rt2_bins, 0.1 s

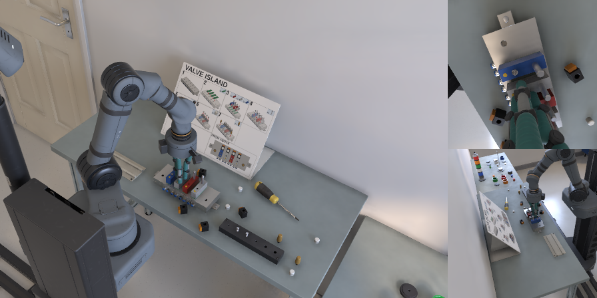R 404 20 932, 0 0 -100, 91 41 0, 15. Base. Camera -434 -607 2087, 63 35 -69, 55 -83 7

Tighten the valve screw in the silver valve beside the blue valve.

0 128 128 128 127 129 147 225 128 128 128
